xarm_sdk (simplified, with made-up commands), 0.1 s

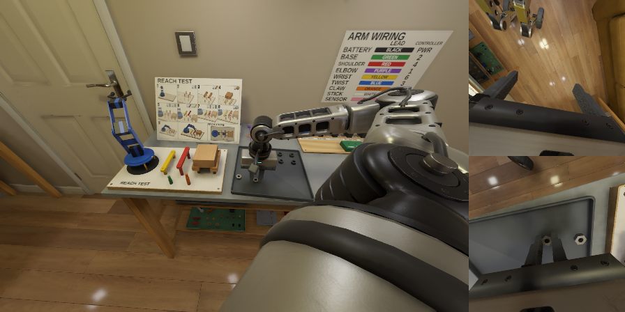R 293 -401 24, 0 0 -100, 80 60 0, 18. L 236 327 343, 0 0 -100, 0 100 0, 110. Base. Head -48 40. Camera 97 -64 454, 51 -57 -64, -75 -67 0
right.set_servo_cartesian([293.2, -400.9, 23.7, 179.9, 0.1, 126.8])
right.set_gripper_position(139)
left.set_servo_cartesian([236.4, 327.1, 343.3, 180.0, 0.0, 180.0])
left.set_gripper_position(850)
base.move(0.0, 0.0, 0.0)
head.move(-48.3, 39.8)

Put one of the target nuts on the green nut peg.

right.set_servo_cartesian([301.4, -393.6, 46.7, 179.9, 0.1, 126.9])
right.set_gripper_position(0)
left.set_servo_cartesian([236.3, 327.3, 343.4, 180.0, 0.0, 180.0])
